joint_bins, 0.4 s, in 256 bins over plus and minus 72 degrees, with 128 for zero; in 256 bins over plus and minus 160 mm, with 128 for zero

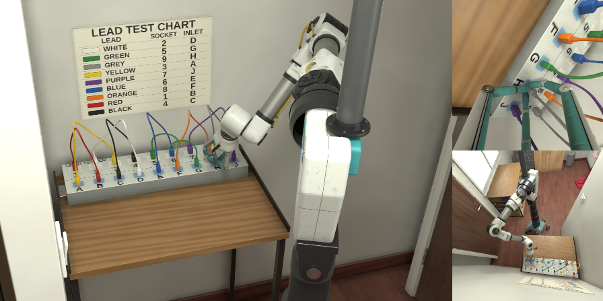R joints 57 96 -116 116 16 -50 128, 314 -654 886, 25 -45 -86, 40 -76 52, 7, tips 0 -4 194, 12 4 198, -13 2 198. Torso joints 518. Base. Camera 100 1110 2116, 8 -83 -56, -99 -12 3

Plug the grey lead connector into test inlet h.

128 128 128 128 128 128 128 67 128 104 132 137 135 129 120 136 129 128 128 128 128
